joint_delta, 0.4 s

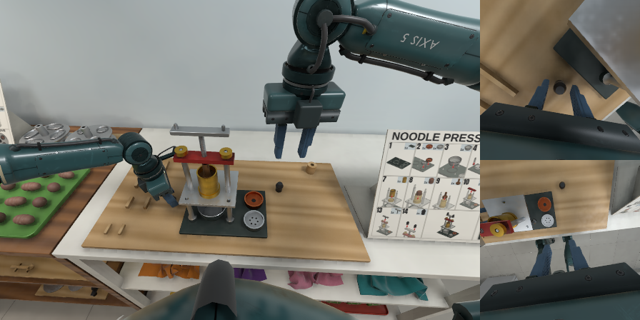R joints 104 38 -83 111 -73 101 -103, 388 -128 300, -1 0 -100, -4 -100 0, 35. L joints 86 40 -108 92 89 -60 -17, 497 168 47, 6 -16 -98, -93 -37 0, 42. Torso joints 408. Base. Camera 112 -7 541, 73 -7 -68, -9 -100 0

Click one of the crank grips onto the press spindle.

R501500500500501501500500 L491497499494494507499500 B500500500
